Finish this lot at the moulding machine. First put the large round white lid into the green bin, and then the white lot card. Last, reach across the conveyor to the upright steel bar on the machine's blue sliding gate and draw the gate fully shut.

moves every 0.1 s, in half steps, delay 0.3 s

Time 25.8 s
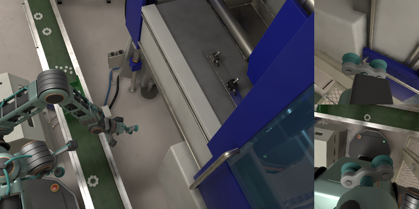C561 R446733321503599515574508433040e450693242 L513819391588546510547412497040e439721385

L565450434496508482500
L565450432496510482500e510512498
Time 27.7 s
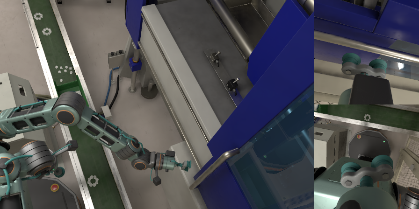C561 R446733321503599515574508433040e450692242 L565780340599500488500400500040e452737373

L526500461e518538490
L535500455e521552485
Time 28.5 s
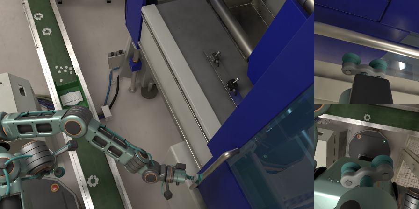C561 R446733321503599515574508433040e450693242 L577780326599501488501400500040e459755365

L525500511500500500500
L514500517500498500500
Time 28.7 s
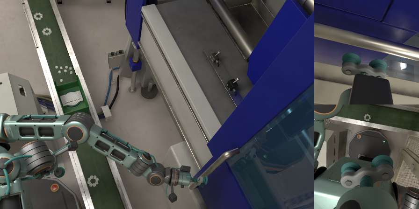C561 R446733321503599515574508433040e450693242 L580780325599501488501400500040e459758363

L506498525500496500500
L498500535500494500500
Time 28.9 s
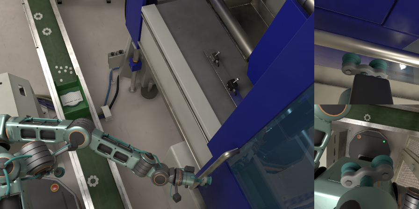C561 R446733321503599515574508433040e450693242 L584780325599500487500400500040e460764361

L491500543500490500500
L489500562500486500500
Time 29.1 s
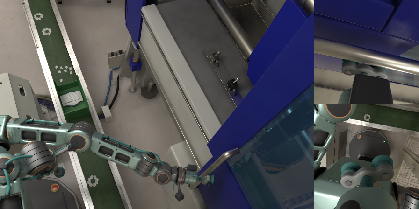C561 R446733321503599516574508433040e450693242 L586780327599500488500400500040e460766360

L484500582500486498500
L478500601500484498500
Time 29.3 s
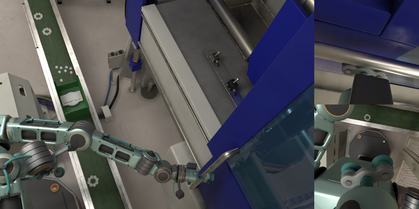C561 R446733321503599516574508433040e450693242 L585780328599501489501400500040e461765361

L473500615500484500500
L470500622500484500500
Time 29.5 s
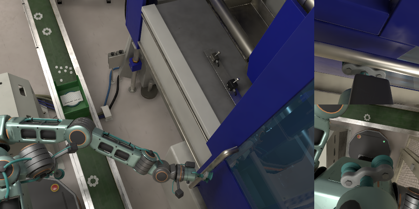C561 R446733320503599516574508433040e450693242 L584780332600501494501400500040e460760367

L467500624500484500500
L464500623500484500500
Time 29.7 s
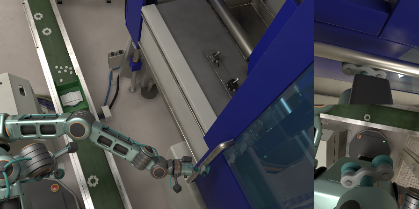C561 R446733320503599516574508433040e450693242 L580780341600500500500400500040e458755375

L465500619500486500500
L465500617500486500500
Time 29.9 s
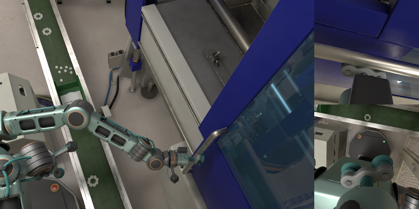C561 R446733321503599516574508433040e450693243 L577780353600500506500400500040e456751383

L463500617500484500500
L463500619500484500500
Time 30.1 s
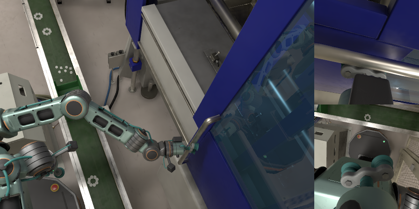C561 R446733321503599516574508433040e450693243 L573780362599500511500400500040e454750388

L462500621500486500500
L460500624500488500500
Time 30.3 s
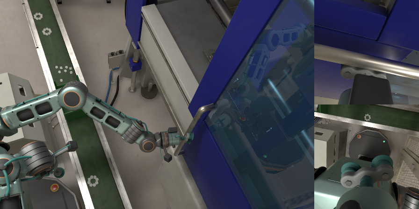C561 R446733321503599516574508433040e450693242 L569780372599500516500400500040e451747395

L458500624500488500500
L458500622500490500500
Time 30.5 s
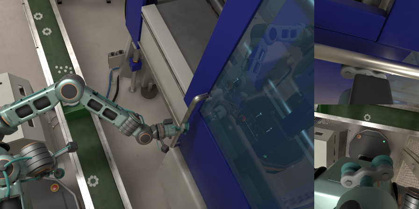C561 R446733320503599516574508433040e450693242 L564780386597500522500400500040e446744404

L457500620500492500500
L457500618500490500500
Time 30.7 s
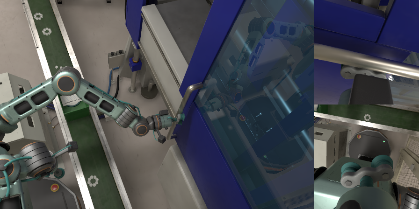C561 R446733320503599516574508433040e450693242 L559780397596500526500400500040e441743411

L457500620500490500500
L457500620500492500500
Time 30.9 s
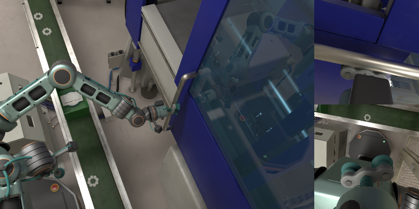C561 R446733321503599516574508433040e450693242 L556780406596500529500400500040e439742414

L457500618500492500500
L455500619500490500500
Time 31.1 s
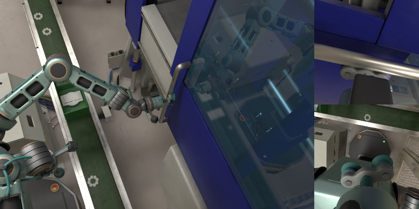C561 R446733321503599516574508433040e450693242 L551780417595500532501400500040e434741419

L455500619500490498500
L455500619500490500500
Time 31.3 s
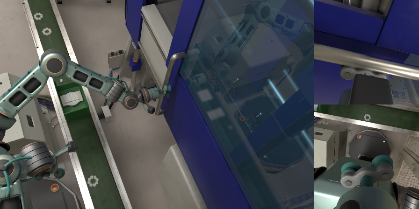C561 R446733320503599516574508433040e450693242 L545780431593501535501400500040e427740426

L455500619500492500500
L455500619500492498500
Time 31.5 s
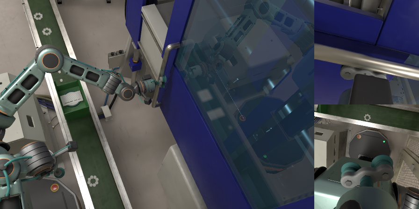C561 R446733321503599516574508433040e450693242 L541780442592500539500400500040e422740430

L455500619500490500500
L455500619500490500500
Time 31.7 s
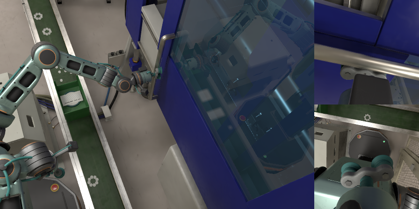C561 R446733321503599516574508433040e450693242 L536780453591501542501400500040e418741433

L455500617500492500500
L452500615500492500500
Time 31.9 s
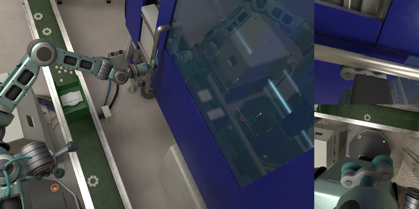C561 R446733320503599516574508433040e450693242 L533780462590500544500400500040e416742435

L452500615500490500500
L456500613500490500500
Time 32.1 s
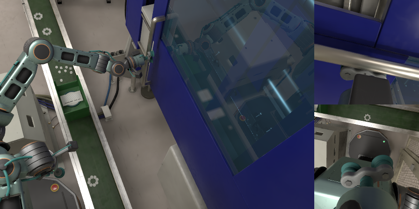C561 R446733321503599516574508433040e450693242 L528780473588500547500400500040e413743438

L458500606500492500500
L462500595500494500500
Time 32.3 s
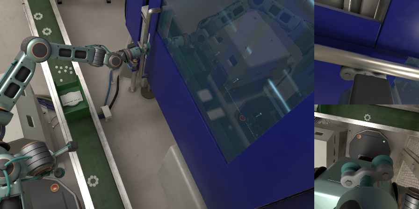C561 R446733321503599516574508433040e450693242 L522780487587500550500400500040e408746441

L465500582500494500500
L472500566
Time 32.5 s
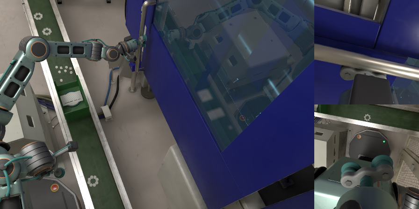C561 R446733321503599516574508433040e450693242 L518780498585500553500400500040e407748443

L479500554500496500500
L483500543
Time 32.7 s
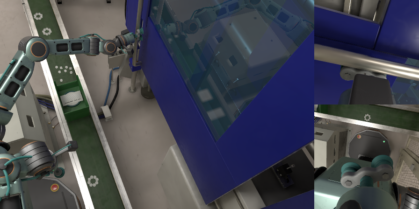C561 R446733321503599516574508433040e450693242 L515780505584501555501400500040e406749443

L485500534500496500500
L488500527
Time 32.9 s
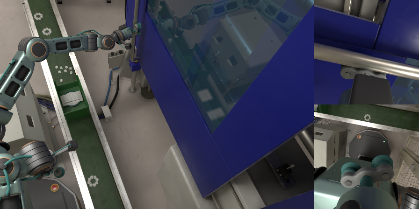C561 R446733321503599516574508433040e450693242 L511780513583501556501400500040e406752445

L491500523
L490500521
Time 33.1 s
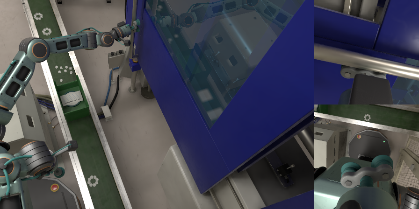C561 R446733321503599516574508433040e450693242 L510780516582501557501400500040e406753445

L490500521
L488500521
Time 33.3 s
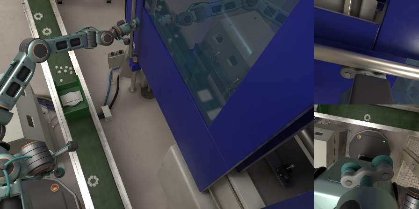C561 R446733321503599516574508433040e450693242 L510780518582501558501400500040e406754445

L487500523
L485500524
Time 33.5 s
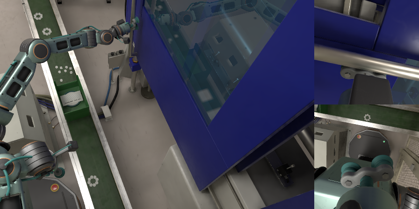C561 R447733321503599516574508433040e450693242 L510780518582501558501400500040e407755445

L483500524
hold
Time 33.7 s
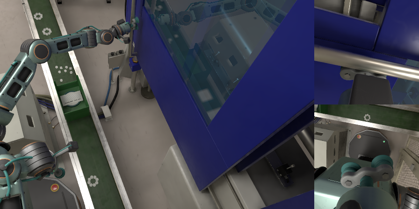C561 R447733320503599516574508433040e450693242 L510780519582501558501400500040e407755445

hold
L486500520
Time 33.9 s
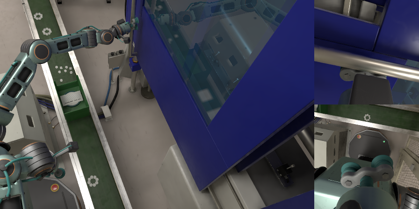C561 R447733320503599516574508433040e450693242 L510780519581501558501400500040e407755445

L489500513
L490500500
L488500484
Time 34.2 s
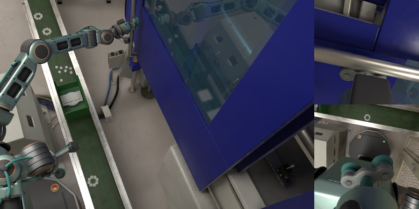C561 R447733320503599516574508433040e450693242 L510780519581501558501400500040e406755445

L478502468
L463502455498502502500
